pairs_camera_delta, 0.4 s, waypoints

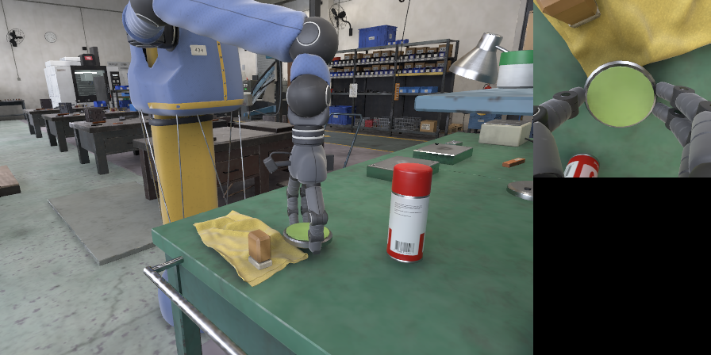R 82 104 667, 3 96 29, -14 -28 95, 90, tips 0 -59 177, 15 53 178, -15 53 178. Camera 1175, -3 -96 -28

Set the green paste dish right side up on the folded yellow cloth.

position x=-19 y=-34 z=+1 rotation rx=+0.2 ry=+8.3 rz=+2.5 grip=-15 thumb thumb_x=+0 thumb_y=+18 thumb_z=-1 index index_x=+0 index_y=-15 index_z=-1 middle middle_x=+0 middle_y=-15 middle_z=-1
